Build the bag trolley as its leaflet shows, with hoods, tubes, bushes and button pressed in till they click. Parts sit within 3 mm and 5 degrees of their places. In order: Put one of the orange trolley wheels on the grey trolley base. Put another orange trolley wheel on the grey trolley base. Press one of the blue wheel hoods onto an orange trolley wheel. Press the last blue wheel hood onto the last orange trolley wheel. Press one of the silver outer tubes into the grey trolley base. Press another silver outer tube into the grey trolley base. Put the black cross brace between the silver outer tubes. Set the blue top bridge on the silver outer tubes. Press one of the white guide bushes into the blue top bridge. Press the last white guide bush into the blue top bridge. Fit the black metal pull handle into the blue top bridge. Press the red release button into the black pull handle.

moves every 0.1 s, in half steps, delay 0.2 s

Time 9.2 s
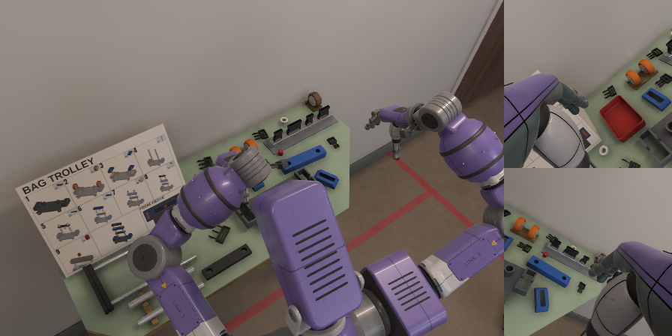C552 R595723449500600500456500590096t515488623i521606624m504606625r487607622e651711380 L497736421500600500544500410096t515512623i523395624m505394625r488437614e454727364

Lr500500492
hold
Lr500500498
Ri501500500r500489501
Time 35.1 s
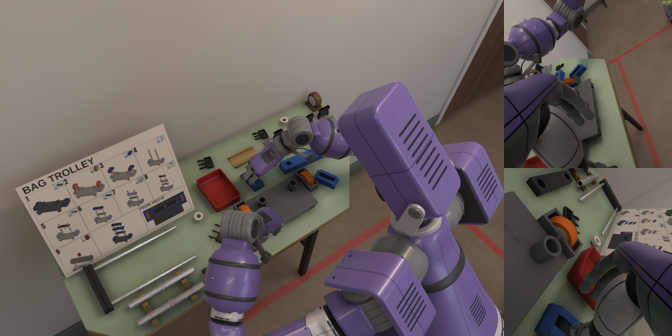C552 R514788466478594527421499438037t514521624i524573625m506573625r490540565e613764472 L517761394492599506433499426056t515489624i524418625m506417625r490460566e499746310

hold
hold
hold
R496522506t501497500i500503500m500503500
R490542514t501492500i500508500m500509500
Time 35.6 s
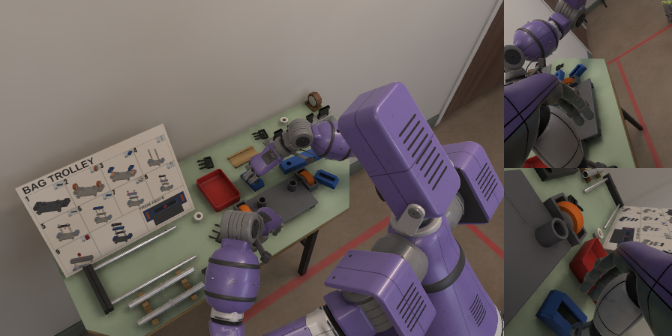C552 R514791470474591532422500437037t514521624i524573625m506573625r490540566e614765472 L517761394492599506433499426056t515489624i524418625m506417625r490460566e499746310

R489548516t500490500i500509500m500510500
R490540514t500493500
R494524508
hold
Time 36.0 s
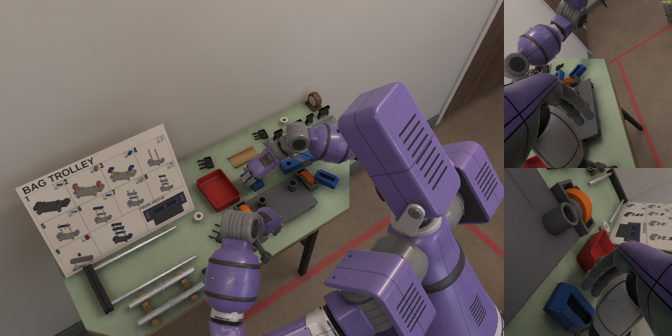C552 R512798472474591531422500437051t515514624i524580625m506580626r490540566e613767470 L517761394492599506433499426056t515489624i524418625m506417625r490460566e499746310

hold
hold
R500502500t500504500i500497500m500497500
Rt500510500i500491500m500491500
Rt500513500i500488500m500488500
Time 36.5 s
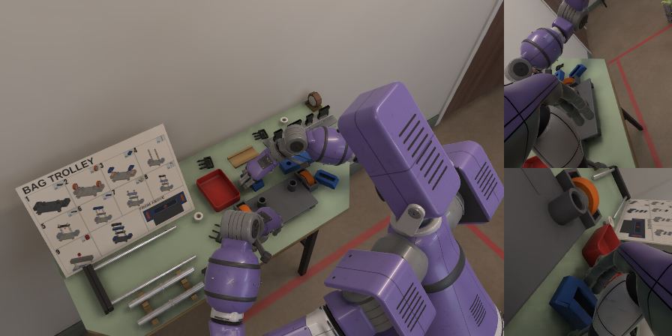C552 R511801473474591532422500437057t515511624i524582625m506583626r490540566e613768470 L517761394492599506433499426056t515489624i524418625m506417625r490460566e499746310

Rt500511500i500488500m500488500
Rt500499500i500499500m500499500
R500500500t501510498i499496499m500496498r500500499
Rt502523493i498491497m500491496r500500497
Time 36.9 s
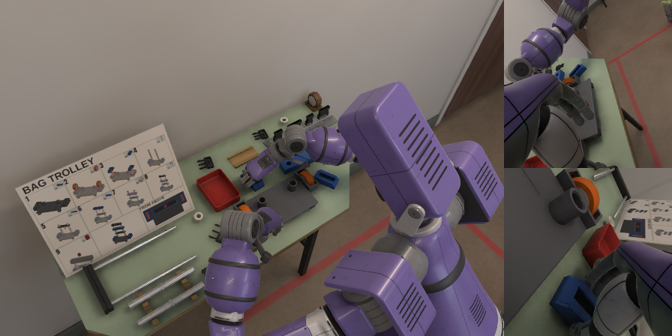C552 R511802473474591532422500437037t515520625i524572626m506572626r490540566e613768470 L517761394492599506433499426056t515489624i524418625m506417625r490460566e499746310

Rt503531490i498486496m500487495
Rt502528491r500500497
Rt502529491i499483496m499484495r500500497
hold
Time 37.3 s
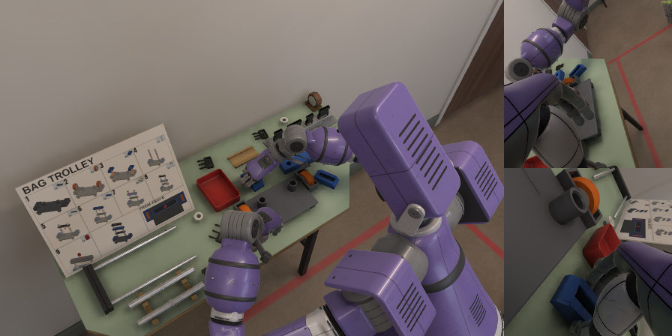C552 R511802473474591532422500437034t516523624i523572625m507572625r490540564e613768470 L517761394492599506433499426056t515489624i524418625m506417625r490460566e499746310

Rr500500497
Rr500501497
R500496500
R499474498499502498500t503530490r500501497
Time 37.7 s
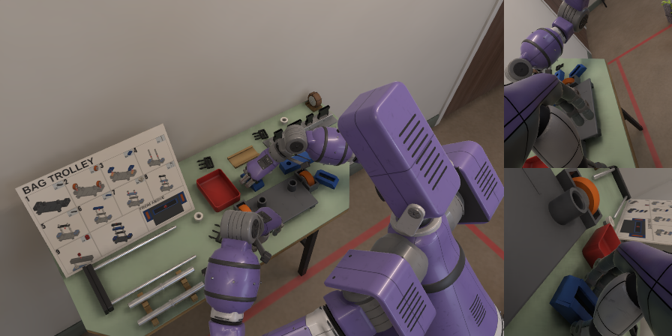C552 R511802473474591532422500437034t515523624i524571625m506572625r490540560e613768470 L517761394492599506433499426056t515489624i524418625m506417625r490460566e499746310

R499448496
R495426485500502500500
R493418466500504500500r500501499
R490430438500506500500
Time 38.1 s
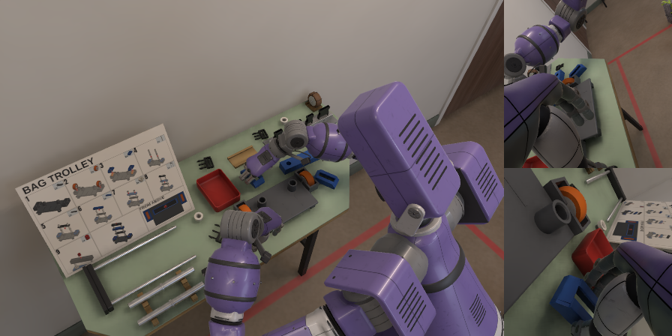C552 R511794472475592532422500438034t515523624i524571625m506572625r490542557e612766471 L517761394492599506433499426056t515489624i524418625m506417625r490460566e499746310

R488450413
R486472401500504500500
R487488403500506500500
R489496403
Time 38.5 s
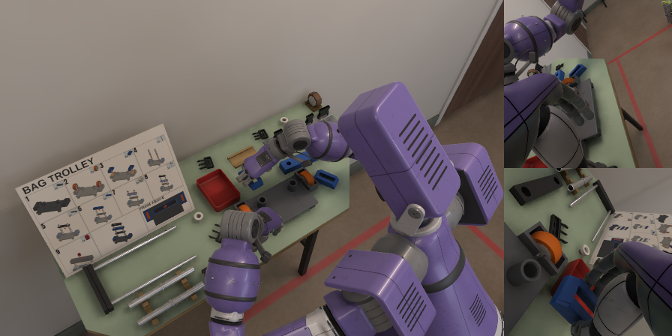C552 R509781460476591532420500440034t515523624i524571625m506572625r490542556e606763471 L517761394492599506433499426056t515489624i524418625m506417625r490460566e499746310

R492504412500504500500
R495520441
R498534473
R500526494
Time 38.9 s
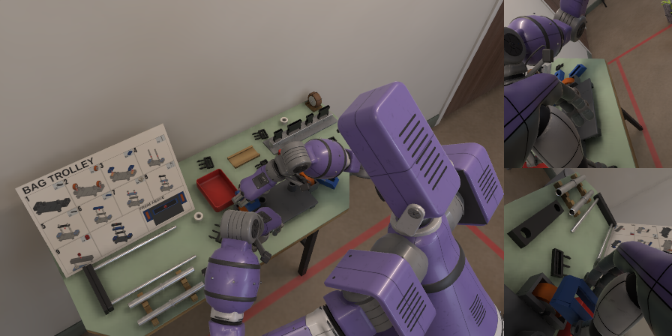C552 R507781438477591534418500443034t515523624i524571625m506572625r490543556e598767464 L517761394492599506433499426056t515489624i524418625m506417625r490460566e499746310

R500510500
hold
hold
hold
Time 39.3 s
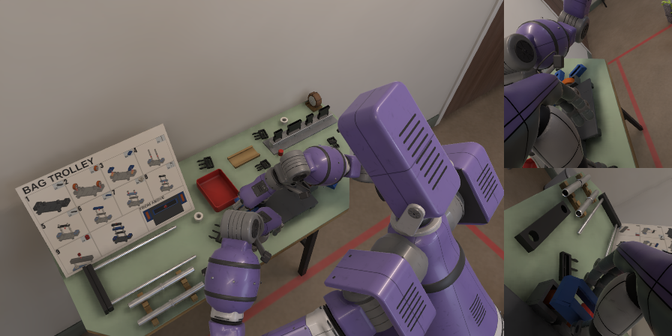C552 R506785437477591534417500444034t515523624i524571625m506572625r490543556e598769462 L517761394492599506433499426056t515489624i524418625m506417625r490460566e499746310

R498502501
R497504499
R497506499
R497508499
R500510500
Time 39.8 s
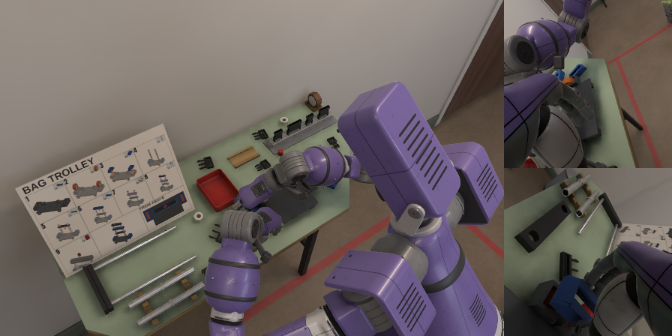C552 R506785436477591534418500443034t515523624i524571625m506572625r490543556e598769462 L517761394492599506433499426056t515489624i524418625m506417625r490460566e499746310

R500510500
R500510500
R500510500
R500510500
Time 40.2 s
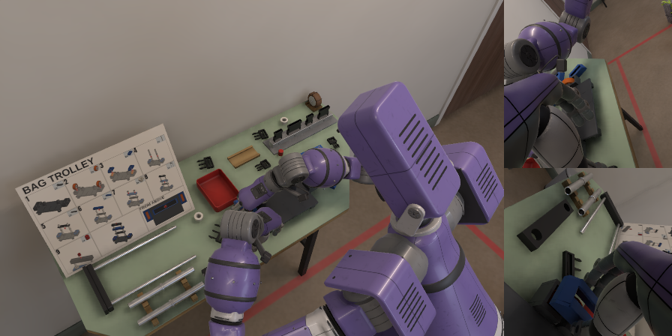C552 R506788436477591534418500443034t515523624i524571625m506572625r490543556e598770461 L517761394492599506433499426056t515489624i524418625m506417625r490460566e499746310

R500510500
R500510500
R500510500
R500510500
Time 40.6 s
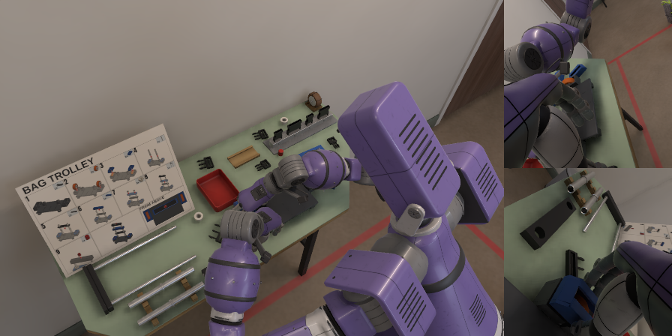C552 R506789436477591534418500443034t515523624i524571625m506572625r490543556e599771461 L517761394492599506433499426056t515489624i524418625m506417625r490460566e499746310

R499512498
R500500500
hold
hold
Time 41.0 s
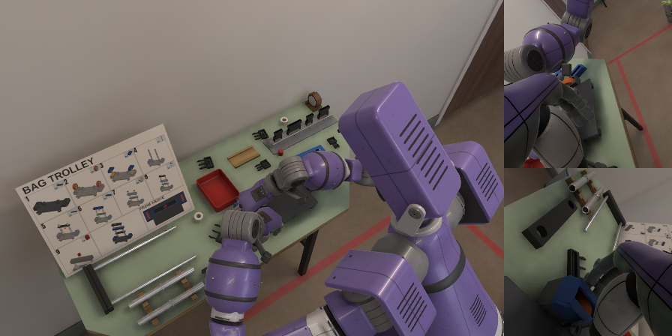C552 R506791436477591534417500444034t515522624i524571625m506571625r490543556e600772461 L517761394492599506433499426056t515489624i524418625m506417625r490460566e499746310

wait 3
Rt503529491i498486497m500487496r500501500
R499498498t501514497i499493499m500494498
R499496498t500499500i501500500m499500500r500499500
R499494498i500501500m500501500r500499500
R501490497t500499500i500502500m500501500
R508474493499502498500t500499500i500502500m500502500
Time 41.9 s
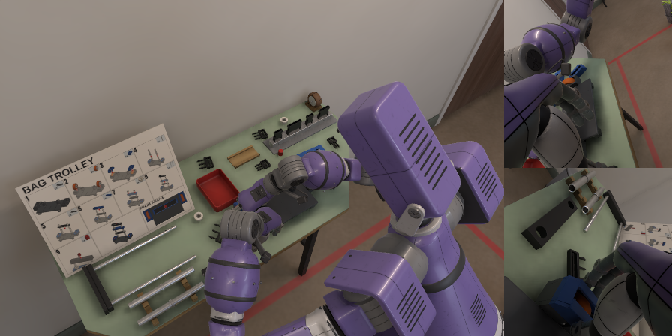C552 R506790436477591534417500443036t515521624i524572625m506572625r490543556e599771461 L517761394492599506433499426056t515489624i524418625m506417625r490460566e499746310

R518460490497504499500t500498500i500503500m500503500 L503498503
R539456510496512501500t500492500i500508500m500509500r500499504 L515486520500498500500
R562458541494518502500m500507500r500498506 L530478541501496502500
R571472563490522501500t500495500i499505500r500498506 L549492564501494504500
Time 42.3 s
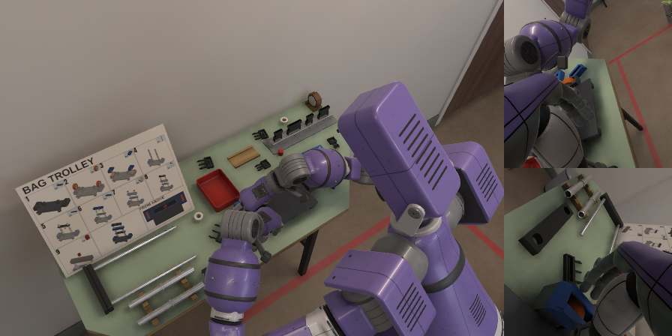C552 R507785435478592533417500445040t515519624i524575625m506574625r490542556e598770461 L517761394492599506433499426056t515489624i524418625m506417625r490460566e498746311

R571486574490522501500r500499506 L560512579503494503500
R573494581490522501500 L564526584503494501500
R573498581490522501500r500500503 L563532582503492501500
R573500579492522501500 L562534580503492503500
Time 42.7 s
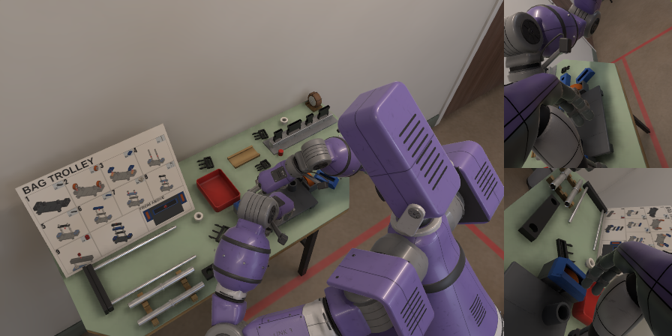C552 R520779444481593531410496456054t515512624i524581625m506581625r490540562e612770468 L524759404490599506436499423056t515489624i524418625m506417625r490460566e496749327

R570500578492522501500 L564532580503494503500
R569502582490522501500 L563532582503494503500
R569502582491522503500 L564532584505492503500
R571500582491522503500 L562532585504492501500
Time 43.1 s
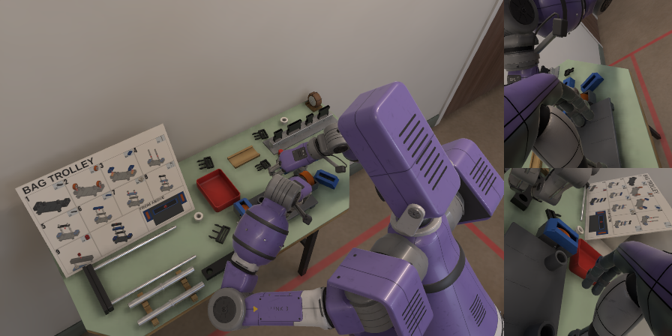C552 R538778463484595527404492474054t515512624i523581625m506581625r490540566e633766473 L540766424488599507440498420056t515489624i524418625m506417625r490460566e499755347

R573500579490522501500 L562530587503492501500
R571500580492524501500 L565532588503494503500
R571500580492524501500e577454491 L565532588503494503500
R570498578490522501500e568456488 L564530586503492503500
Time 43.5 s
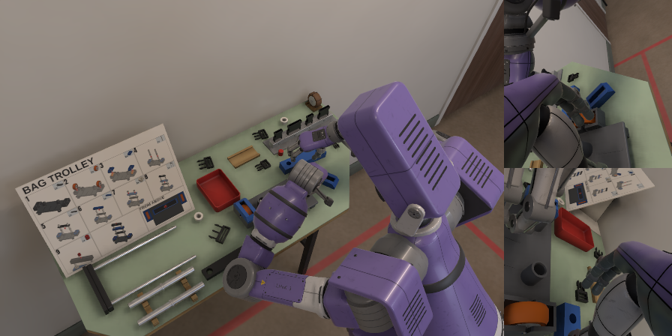C552 R551779479486596522401488489054t515512624i523581625m506581625r490540566e654758473 L552772440486599508444499417056t515489624i524418625m506417625r490460566e507759367

R571498580491522503500e560460484 L565532588505492503500
R569498576492522503500e548474480 L561540583505494503500e546482563
R566500571492520501500e535492480 L552546574503494501500e528462554
R553500558494516500500 L533548556503494501500e517466539
